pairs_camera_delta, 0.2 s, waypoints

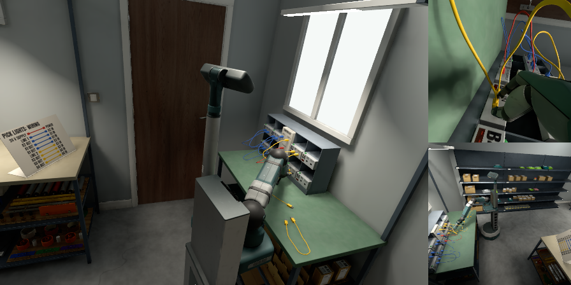R 533 221 1679, 73 42 55, -27 -56 79, 4, tips 10 32 124, 17 57 125, 7 45 62. Base. Camera 918, 10 -91 -41

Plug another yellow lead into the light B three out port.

position x=+1 y=+1 z=-1 rotation rx=+0.9 ry=+0.1 rz=+2.5 grip=-4 thumb thumb_x=+2 thumb_y=+9 thumb_z=-2 index index_x=+0 index_y=-9 index_z=-3 middle middle_x=+0 middle_y=+0 middle_z=+1 | base forward=+0 left=+0 turn_left=+0.1
